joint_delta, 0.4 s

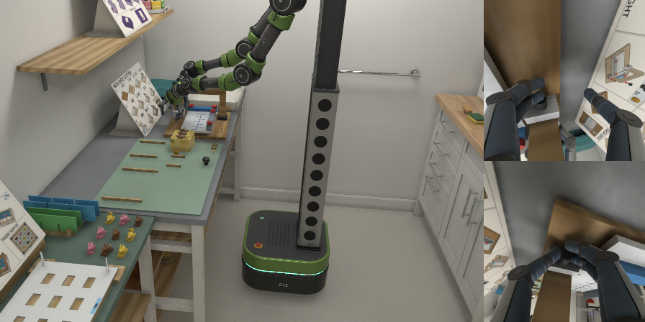R joints 9 28 43 60 -56 123, 638 -164 48, -9 47 -88, -88 -44 -15, 8, tips 0 -12 145, 12 10 145, -12 15 147. L joints -25 22 54 -27 -21 -130, 663 -50 57, 26 -27 -93, 96 1 27, 60, tips 0 39 145, 12 -37 147, -12 -38 146. Torso joints 816. Base. Camera 68 2134 949, 8 -88 -46, -99 -11 3

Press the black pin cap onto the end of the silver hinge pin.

R498499501500501501492t500503499i500501500m500494498 L500500500500500500501t500500500i500500500m500500500 B500500500
